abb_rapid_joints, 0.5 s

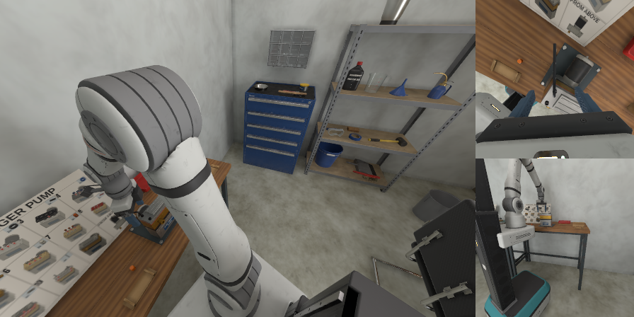R joints -10 10 122 0 48 -46, 461 70 971, 0 0 -100, 83 -55 0, 80. Torso joints 455. Base. Head -51 40. Camera -23 84 1496, 48 -59 -64, -77 -63 0
MoveAbsJ [-10.0,9.9,122.0,-0.3,48.0,-46.0], vmax, fine, tool0;
g_MoveTo 79.9;
Set_torso [455.0];
Set_base [0.0,0.0,0.0];
Set_head [-50.8,40.1];

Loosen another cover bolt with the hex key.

MoveAbsJ [-14.7,10.8,120.9,-0.3,48.2,-41.4], vmax, fine, tool0;
Set_base [-0.1,0.0,0.0];
